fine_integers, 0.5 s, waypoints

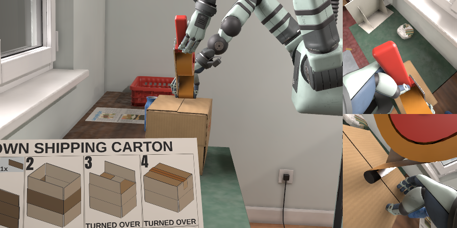R 487 -11 966, 1 1 -100, 100 8 1, 46, tips 14 10 105, 18 69 105, 4 69 105, -10 71 102. L 487 150 1148, 45 -57 -68, 0 -77 64, 16, tips 13 -24 104, 18 -52 105, 4 -53 104, -9 -52 102. Base. Camera 314 1687 1274, 13 -97 -22, -99 -14 4
48666,-1114,96590,-21261,-23118,-197,4645,1382,1039,10467,1821,6944,10508,356,6942,10462,-1050,7116,10219,48656,15044,114835,23871,2022,5713,1563,1297,-2404,10428,1778,-5199,10451,434,-5253,10413,-949,-5242,10217,0,0,0

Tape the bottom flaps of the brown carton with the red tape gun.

48574,-1256,96195,-21263,-23126,-113,4766,1271,939,10474,1806,6966,10514,339,6986,10492,-1046,7136,10220,48631,14871,114600,26387,1448,6445,0,2098,-6502,8028,1657,-2914,9355,434,-4150,9911,-949,-4538,9914,-17,-15,2
